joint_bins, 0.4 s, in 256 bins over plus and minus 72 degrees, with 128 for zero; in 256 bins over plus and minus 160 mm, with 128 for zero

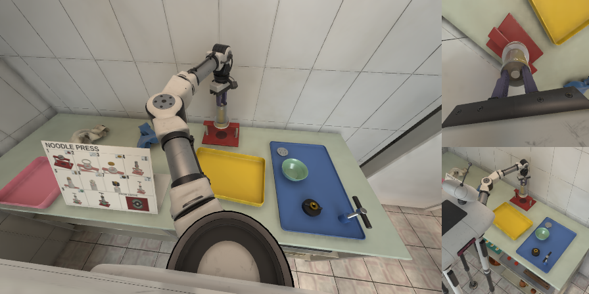R joints -36 100 91 59 -99 -95 100, 890 75 1038, 0 0 -100, -84 55 0, 28. Torso joints 687. Base. Camera 246 8 1474, 64 7 -77, 11 -99 0

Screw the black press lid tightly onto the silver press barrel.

128 132 130 127 124 127 128 73 127 128 128 128
